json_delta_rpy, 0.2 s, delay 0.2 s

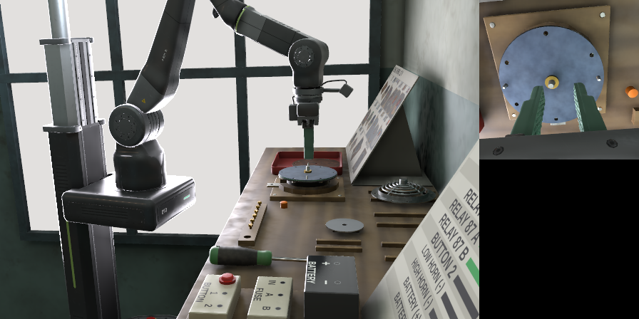R 570 -59 99, 0 0 -100, 23 -97 0, 31. Base. Camera 893 -1253 378, -38 90 -23, 92 38 -4

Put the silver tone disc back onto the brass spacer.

{"arm": {"position": {"x": 27.7, "y": -46.7, "z": -3.3}, "grip": 0.80}}
